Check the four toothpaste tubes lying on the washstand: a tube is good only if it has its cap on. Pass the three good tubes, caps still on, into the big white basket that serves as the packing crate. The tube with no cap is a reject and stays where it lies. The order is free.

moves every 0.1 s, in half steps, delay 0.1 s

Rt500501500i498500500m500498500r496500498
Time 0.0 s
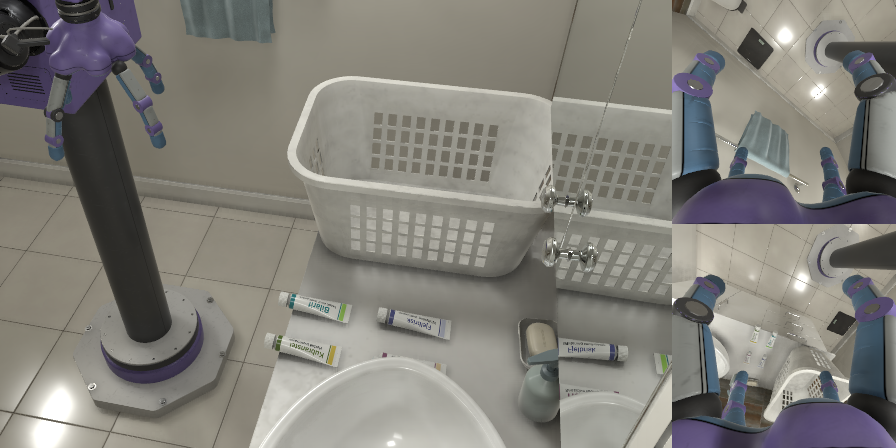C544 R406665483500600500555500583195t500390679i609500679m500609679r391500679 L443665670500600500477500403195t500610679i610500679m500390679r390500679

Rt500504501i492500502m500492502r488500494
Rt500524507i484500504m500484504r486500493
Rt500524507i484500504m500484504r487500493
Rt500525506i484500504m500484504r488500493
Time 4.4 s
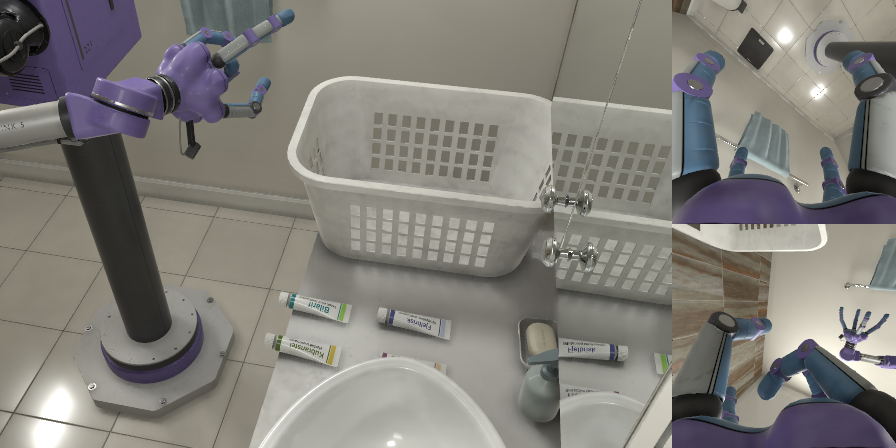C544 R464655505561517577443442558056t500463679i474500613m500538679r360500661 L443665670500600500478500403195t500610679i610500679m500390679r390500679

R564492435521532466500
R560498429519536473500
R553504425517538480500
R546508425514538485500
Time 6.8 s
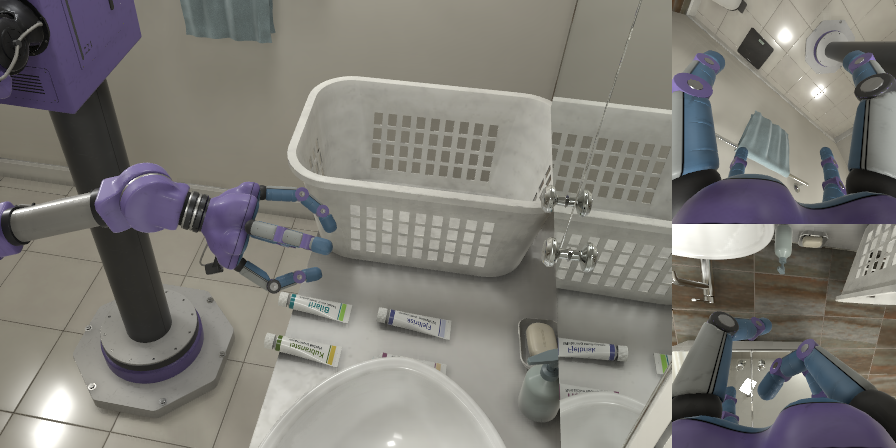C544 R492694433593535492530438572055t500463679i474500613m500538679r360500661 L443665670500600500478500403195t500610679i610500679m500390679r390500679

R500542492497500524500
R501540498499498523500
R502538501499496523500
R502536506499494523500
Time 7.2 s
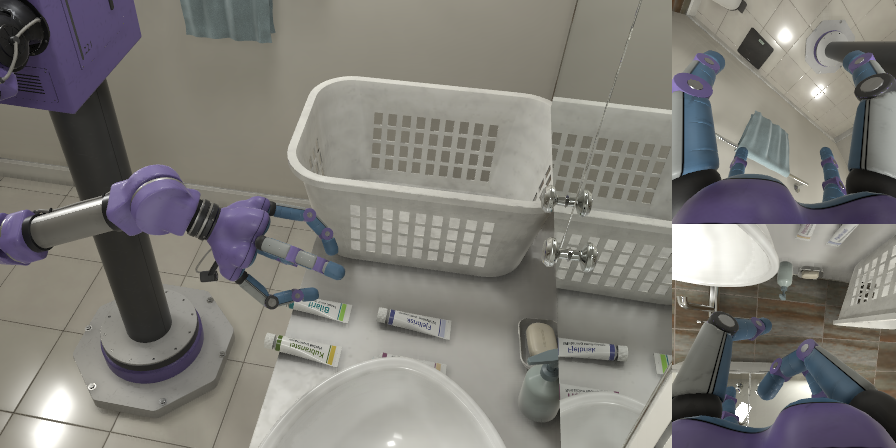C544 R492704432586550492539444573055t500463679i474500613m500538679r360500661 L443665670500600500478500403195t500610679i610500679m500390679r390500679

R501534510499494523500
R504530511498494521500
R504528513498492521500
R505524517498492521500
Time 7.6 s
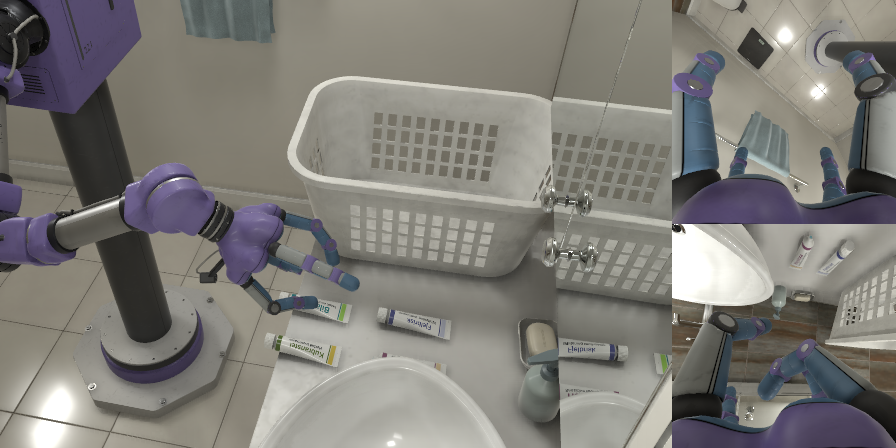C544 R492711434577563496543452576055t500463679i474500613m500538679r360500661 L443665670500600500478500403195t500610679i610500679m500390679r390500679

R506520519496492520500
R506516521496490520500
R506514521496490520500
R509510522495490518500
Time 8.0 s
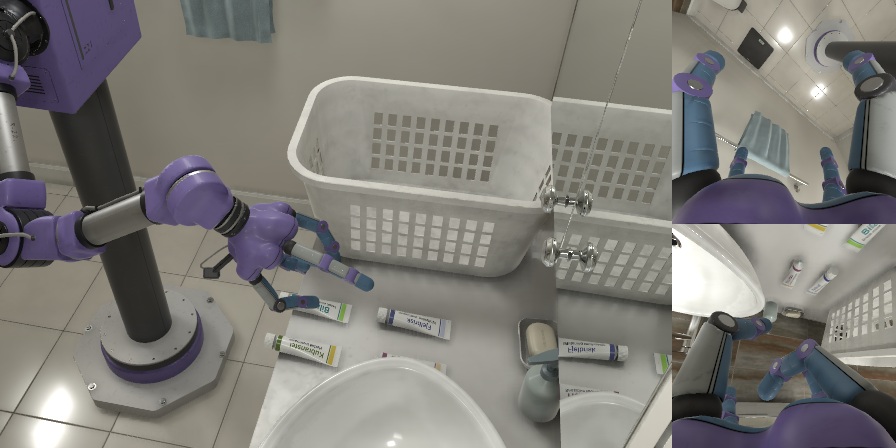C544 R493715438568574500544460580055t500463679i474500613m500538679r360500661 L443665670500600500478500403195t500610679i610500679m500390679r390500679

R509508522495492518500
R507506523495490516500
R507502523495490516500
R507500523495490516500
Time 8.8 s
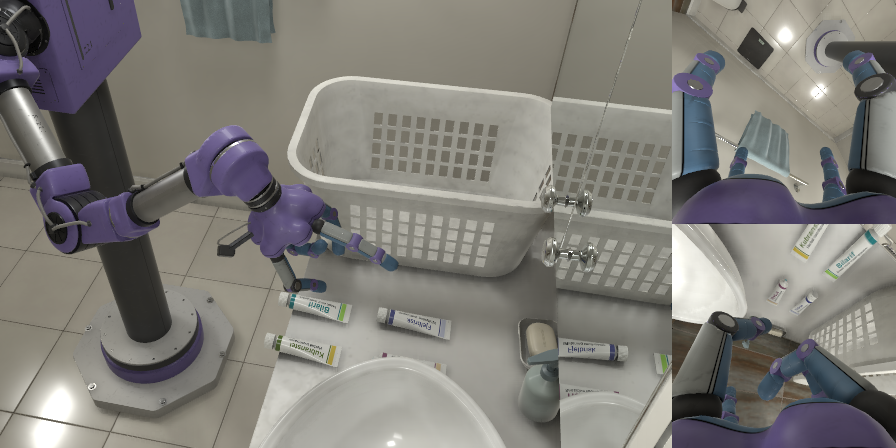C544 R495717448550587501538477589055t500463679i474500613m500538679r360500661 L443665670500600500478500403195t500610679i610500679m500390679r390500679

R508490519493490512500
R508490519493490511500
R508488519493490511500
R505488517492492509500
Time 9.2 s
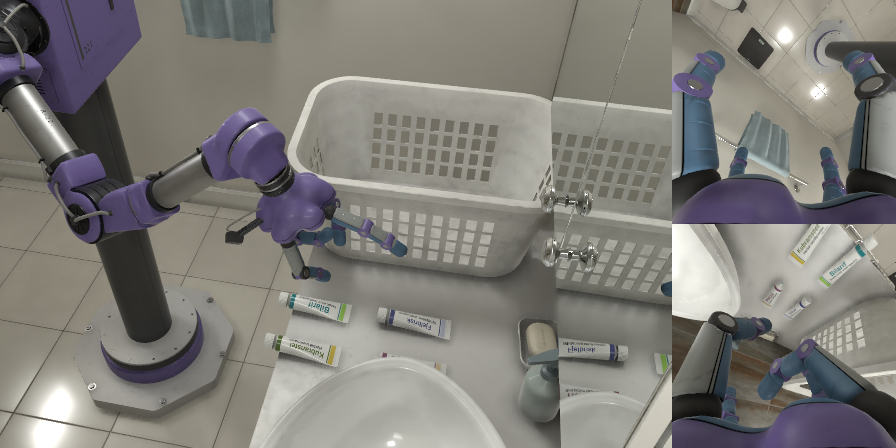C544 R497715452542591500532485593055t500463679i474500613m500538679r360500661 L443665670500600500478500403195t500610679i610500679m500390679r390500679

R507488515492492509500
R506488513492492509500
R506488513494492506500
R505488511494492506500
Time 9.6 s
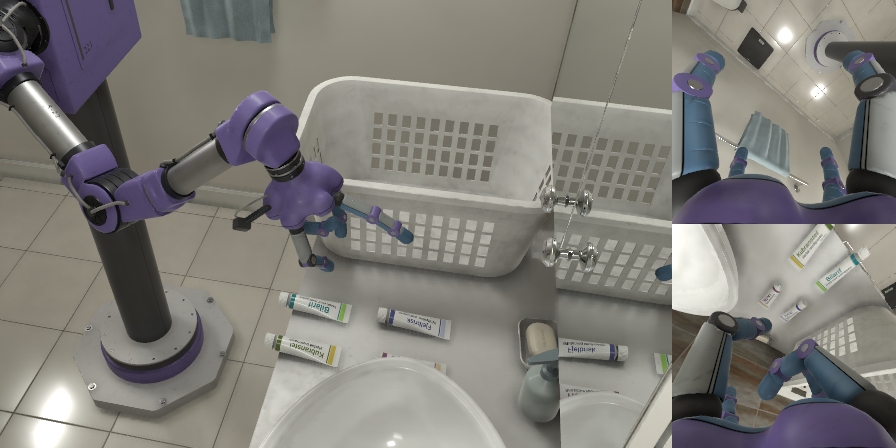C544 R498712455537593498527491596055t500463679i474500613m500538679r360500661 L443665670500600500478500403195t500610679i610500679m500390679r390500679

R505488511494492506500
R505490509493494504500
R502492508495496504500
R502492508497496503500
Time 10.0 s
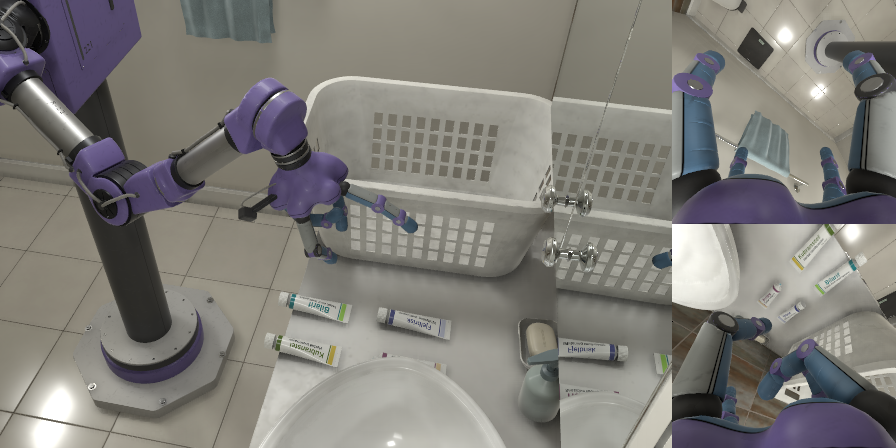C544 R499710457534594495522497597055t500463679i474500613m500538679r360500661 L443665670500600500478500403195t500610679i610500679m500390679r390500679

R504492505497496503500
R503494503497496503500
R501496504
hold
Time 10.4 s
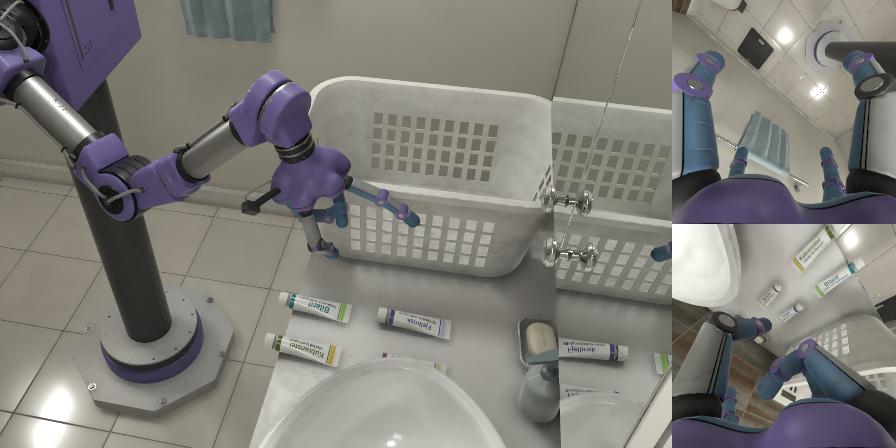C544 R499709458532595494520499598055t500463679i474500613m500538679r360500661 L443665670500600500478500403195t500610679i610500679m500390679r390500679

R501498502498500501500
hold
hold
hold
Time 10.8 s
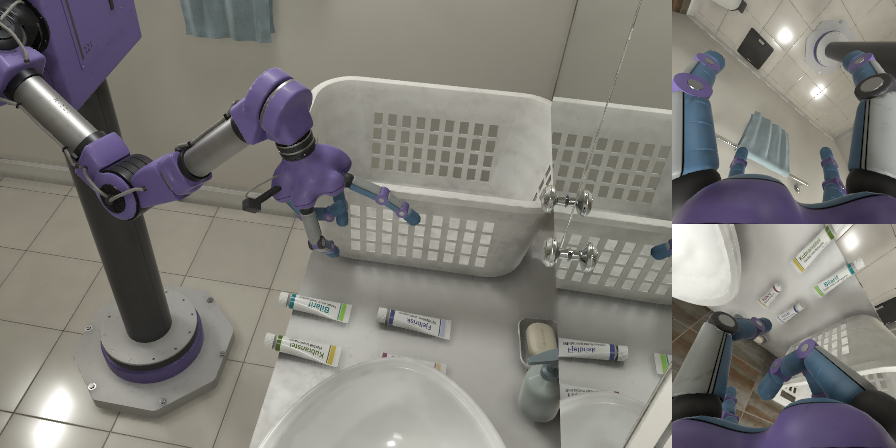C544 R499708458532595493520500598055t500463679i474500613m500538679r360500661 L443665670500600500478500403195t500610679i610500679m500390679r390500679

R509522503
R519548509501500502500
R529574514501500504500
R534590515501500504500
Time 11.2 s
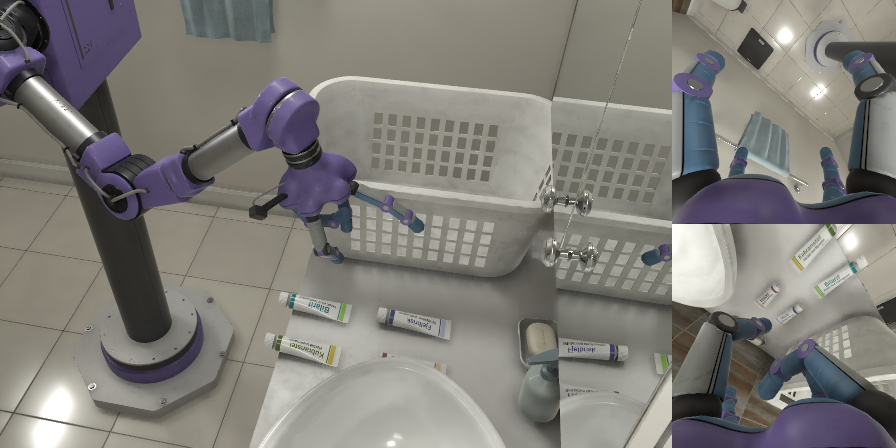C544 R502715459531595494520500598055t500463679i474500613m500538679r360500661 L443665670500600500478500403195t500610679i610500679m500390679r390500679

R539600517501500504500
R541600519499500504500
R539600519499500502500
R539600519501500502500
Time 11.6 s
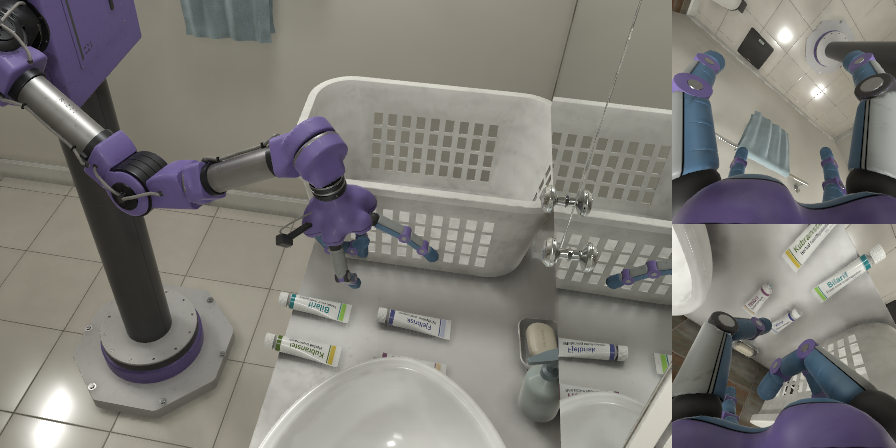C544 R510736463527596495519500598055t500463679i474500613m500538679r360500661 L443665670500600500478500403195t500610679i610500679m500390679r390500679

R539600517501500502500
R537594518499500502500
R529574514499500502500
R522552510
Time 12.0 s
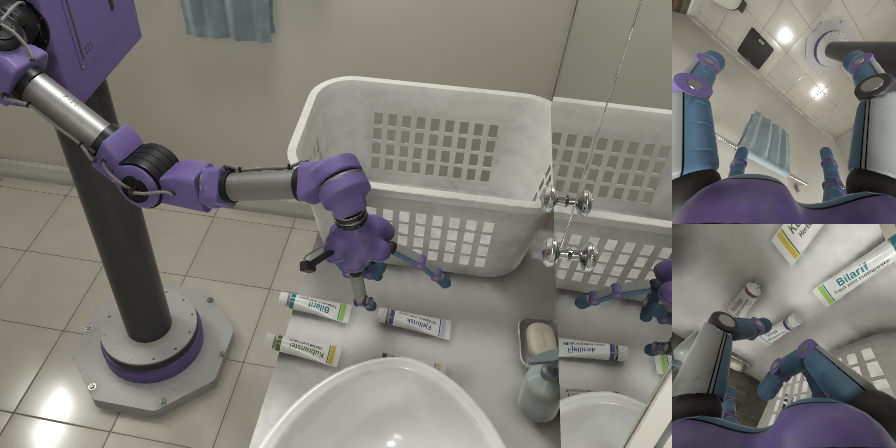C544 R518756467523597496519500598055t500463679i474500613m500538679r360500661 L443665670500600500478500403195t500610679i610500679m500390679r390500679

R512526505
R503510503
hold
hold
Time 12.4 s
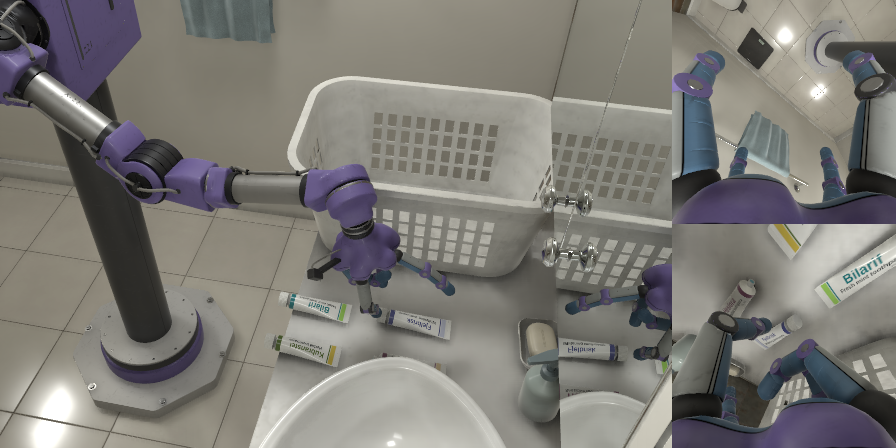C544 R520761468524597495519500598055t500463679i474500613m500538679r360500661 L443665670500600500478500403195t500610679i610500679m500390679r390500679

hold
R504522507501500504500
R510546514502500508500
R513562517501500510500
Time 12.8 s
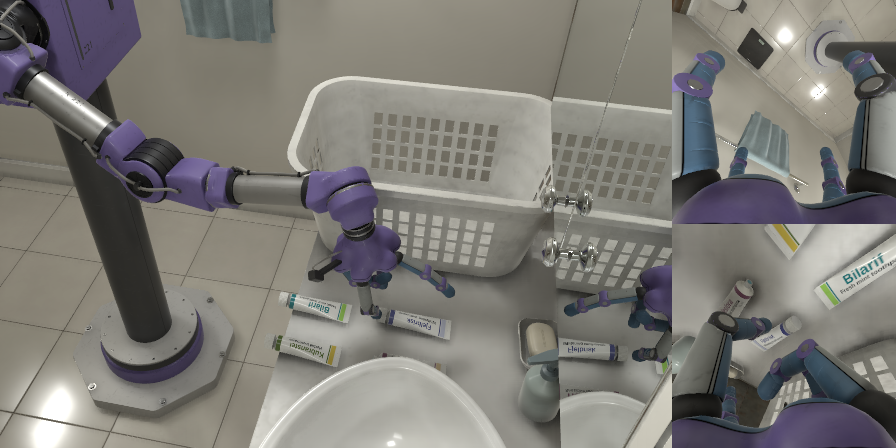C544 R520764469522598496519500598055t500463679i474500613m500538679r360500661 L443665670500600500478500403195t500610679i610500679m500390679r390500679

R510564514500500508500
R505558509
R503548503
R500528500
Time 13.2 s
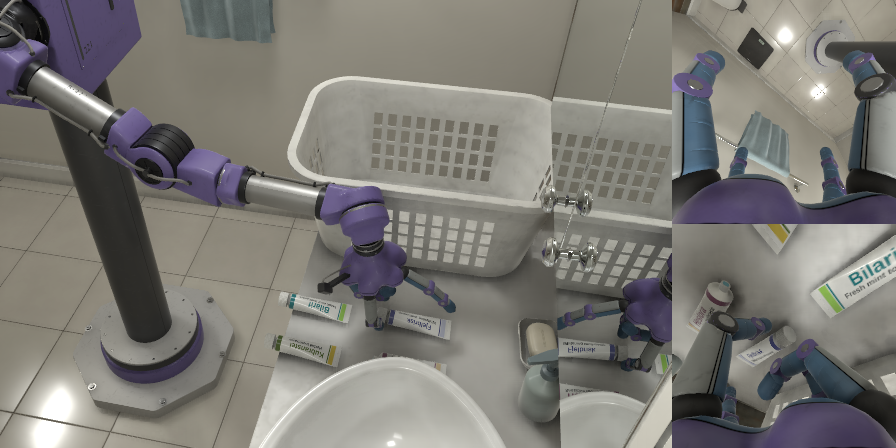C544 R522777471517599497519500598055t500463679i474500613m500538679r360500661 L443665670500600500478500403195t500610679i610500679m500390679r390500679

hold
hold
hold
hold
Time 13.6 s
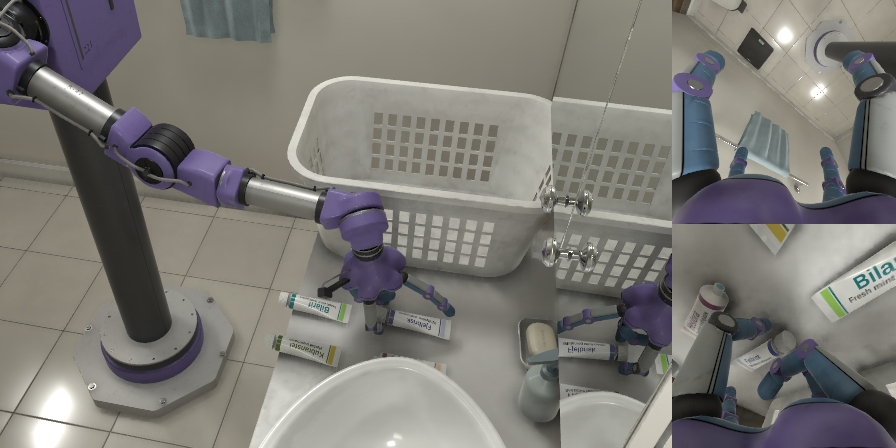C544 R522779472517598497519500598055t500463679i474500613m500538679r360500661 L443665670500600500478500403195t500610679i610500679m500390679r390500679

Rt500510501m500493501
hold
Rt500512500m500493501
Rt500508499m500493500
Rm500493500
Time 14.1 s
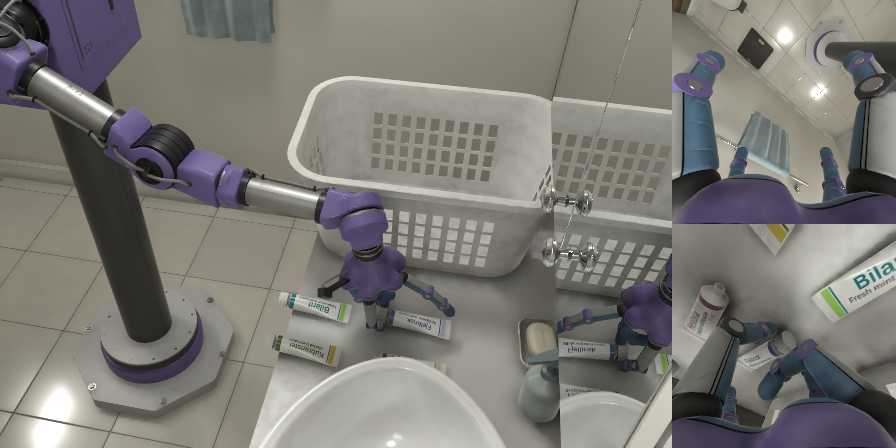C544 R522779471517598497519500598039t500473680i474500613m500532680r360500661 L443665670500600500478500403195t500610679i610500679m500390679r390500679

Rm500492499
Rm500492498
hold
Rt500505496m500491497
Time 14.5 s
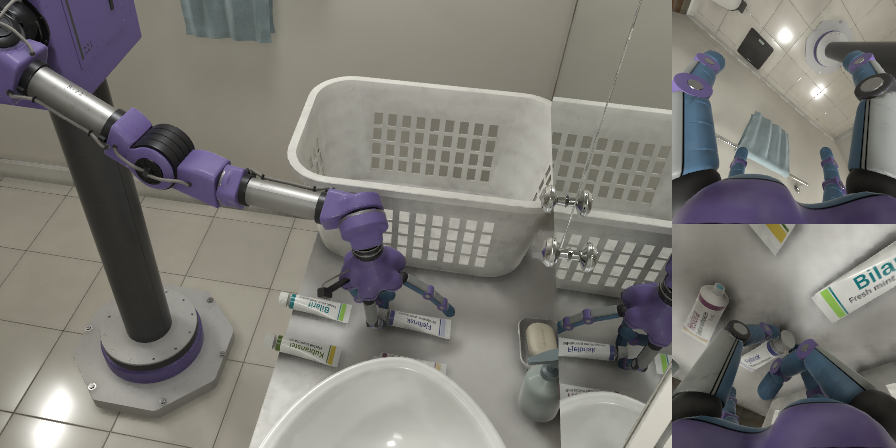C544 R522779471517598497519500598027t500477679i474500613m500524680r360500661 L443665670500600500478500403195t500610679i610500679m500390679r390500679

Rt500504496m500490496
Rt500505496m500489496
Rt500507495m499488495
Rt500511494
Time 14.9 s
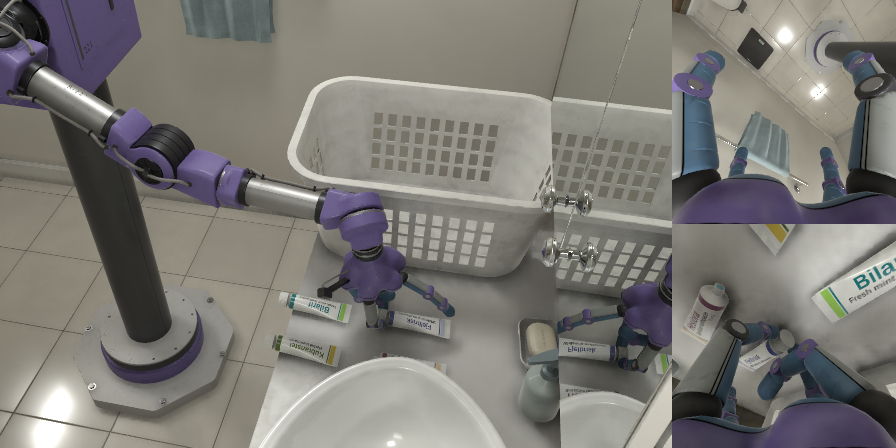C544 R522779471517598497519500598025t500477678i474500613m500521680r360500661 L443665670500600500478500403195t500610679i610500679m500390679r390500679

R500488500t500514492m498487493
R499464498499500498500
R499440498499500496500
R499420498499500496500t500501501m501496497
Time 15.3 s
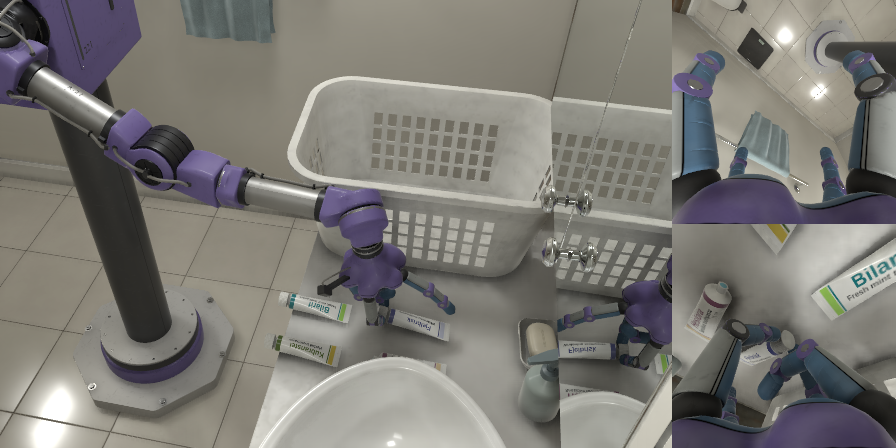C544 R522776471518598496519500598023t500480676i474500613m499523681r360500661 L443665670500600500478500403195t500610679i610500679m500390679r390500679

R498408501500500494500t500502500m502493496
R498404499500500492500t500504499m503491495
R498404499498498488500t500508496m503488494
R498400499497498484500t500511493m502486493
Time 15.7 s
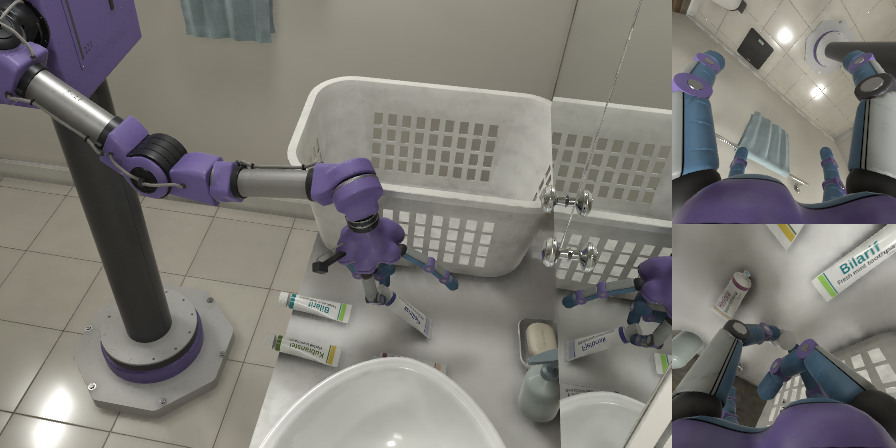C544 R521758471523597495519500598024t500479678i474500613m501523680r360500661 L443665670500600500478500403195t500610679i610500679m500390679r390500679

R495408497497500482500m500487494
R497424497497500484500
R499452498499500490500
R500476500
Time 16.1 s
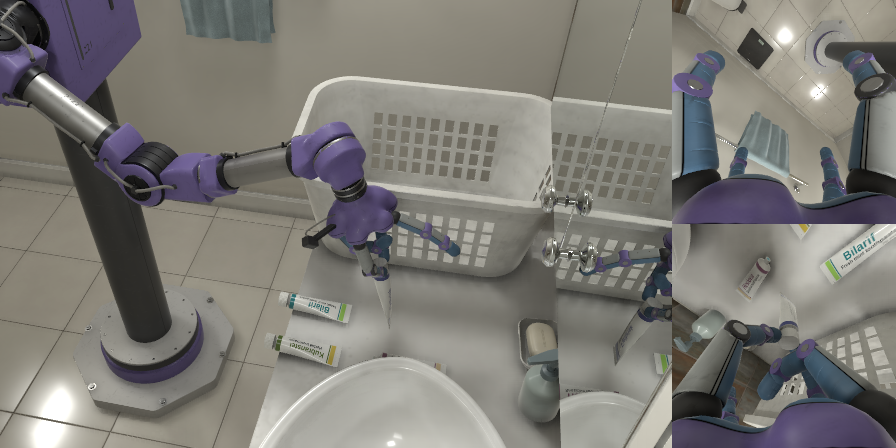C544 R521739470535593493519501598022t500482676i474500613m503523680r360500661 L443665670500600500478500403195t500610679i610500679m500390679r390500679

hold
hold
hold
hold
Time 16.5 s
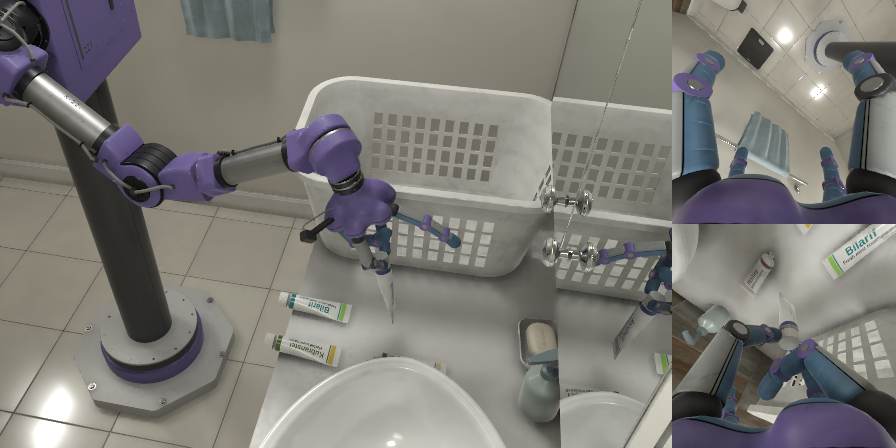C544 R521736470536593493519500598022t500482675i474500613m503523680r360500661 L443665670500600500478500403195t500610679i610500679m500390679r390500679

R498474501499500498500
R497446503501500496500
R495416506500500492500
R494400508498500492500
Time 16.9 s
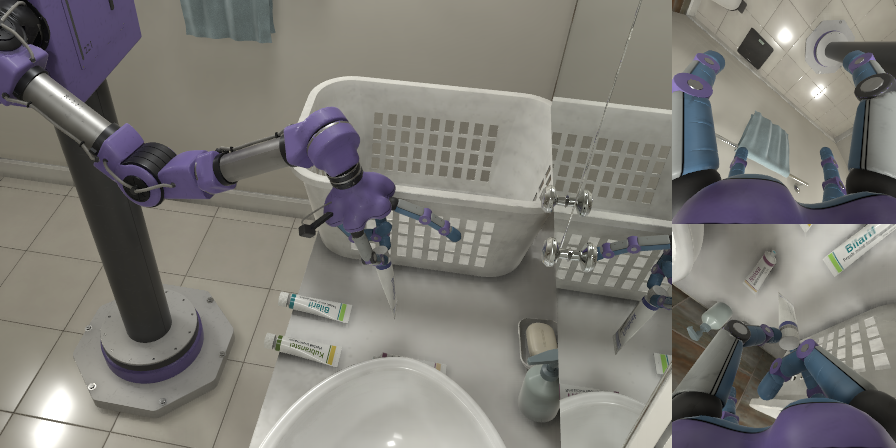C544 R521731471538592493519500598022t500482675i474500613m503523680r360500661 L443665670500600500478500403195t500610679i610500679m500390679r390500679

R492390509498500492500
R492388509500500492500
R493388511500500492500
R496388514498500492500
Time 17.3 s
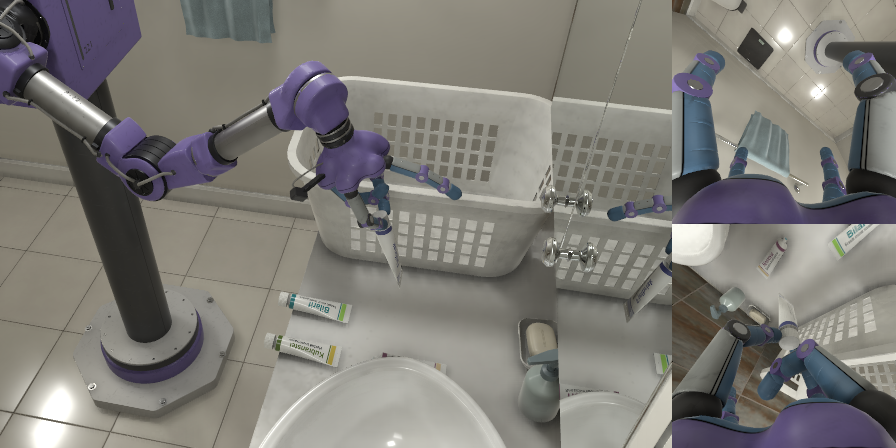C544 R519708472544589492519500598022t500482675i474500613m503523680r360500661 L443665670500600500478500403195t500610679i610500679m500390679r390500679

R502390527498500492500
R507396538499500490500
R517406555499502490500
R525420570498506492500
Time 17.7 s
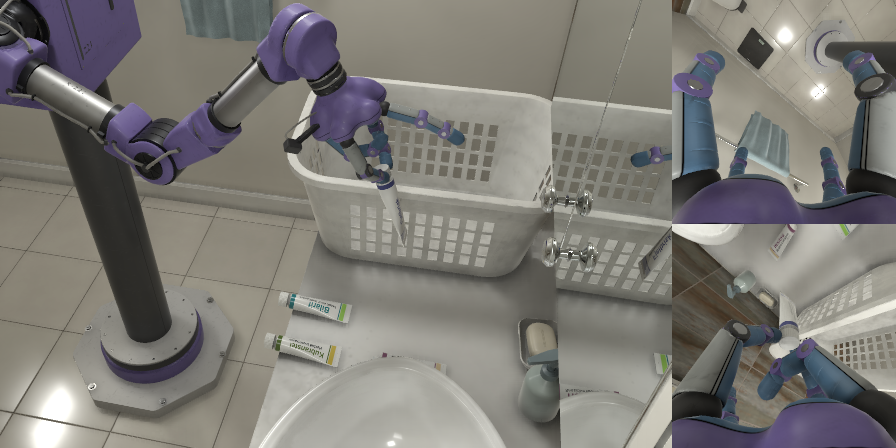C544 R520685478550586490519500598021t500482675i474500613m503523680r360500661 L443665670500600500478500403195t500610679i610500679m500390679r390500679

R536440585498508494500
R543462593499508496500
R549482598499508496500
R552498601498508494500
